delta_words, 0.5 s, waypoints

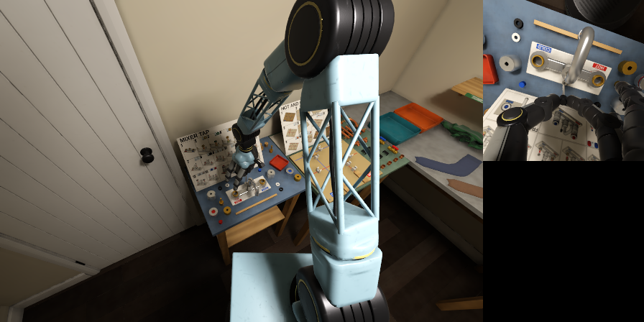R 22 772 568, 2 100 3, -74 3 -67, 8, tips 0 -17 175, 30 95 176, 0 14 178, -30 95 177. Base. Camera 907, 0 77 64, 100 0 0

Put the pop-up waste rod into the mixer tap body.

R down 7 away 1 tipnear 2 close 8t500512495i500500500m500480491r500500500 B500500500
